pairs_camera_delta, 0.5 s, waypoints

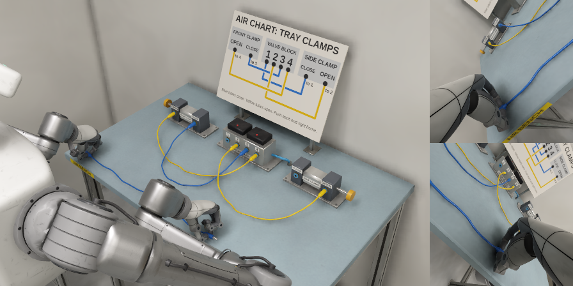R -15 255 1336, 28 87 40, 67 -47 57, 0, tips 18 42 121, 20 63 122, 7 47 74, -11 44 66. L -424 39 1640, -21 62 75, -67 47 -58, 0, tips 18 -41 122, 19 -63 122, 7 -47 73, -11 -44 65. Base. Camera 1021, -3 -79 -61

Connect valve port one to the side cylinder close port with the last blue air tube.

R: position x=+1 y=-10 z=-5 rotation rx=-0.1 ry=+0.0 rz=+0.0 thumb thumb_x=+3 thumb_y=+23 thumb_z=-11 index index_x=+3 index_y=-20 index_z=-11 middle middle_x=+0 middle_y=+1 middle_z=-6 ring ring_x=+0 ring_y=+2 ring_z=-5 | L: position x=+2 y=-10 z=-5 rotation rx=-0.2 ry=-0.1 rz=+0.1 thumb thumb_x=+3 thumb_y=-23 thumb_z=-12 index index_x=+4 index_y=+21 index_z=-12 middle middle_x=+0 middle_y=-1 middle_z=-5 ring ring_x=+0 ring_y=-2 ring_z=-4 | base forward=+0 left=+0 turn_left=+0.0
